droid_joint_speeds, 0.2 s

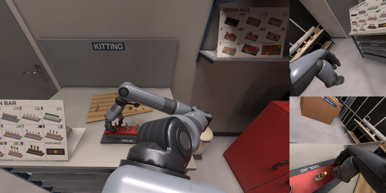R joints -43 49 45 136 97 -82 -46, 304 -409 938, 0 0 -100, 63 78 0, 22, tips 17 28 124, 25 66 125, 6 66 124, -13 40 66. L joints 76 126 -60 142 105 -51 25, 450 300 1128, 0 0 -100, -96 29 0, 32, tips 17 -22 124, 26 -71 124, 6 -71 124, -13 -40 67. Torso joints 645. Base. Head -77 36. Camera 69 -85 1415, 18 -78 -59, -98 -22 0

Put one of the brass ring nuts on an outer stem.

[0.01, 0.01, 0.13, 0.03, 0.09, -0.08, 0.06, 0.77, 0.000, 0.000, 0.000, 0.000, 0.000, 0.000, 0.000, 0.000, 0.000, 0.000, 0.000, 0.000, 0.00, 0.00, 0.00, 0.00, 0.00, 0.00, 0.00, 0.67, 0.000, 0.000, 0.000, 0.000, 0.000, 0.000, 0.000, 0.000, 0.000, 0.000, 0.000, 0.000, 0.000, 0.000, 0.000, 0.00, 0.00, 0.00]
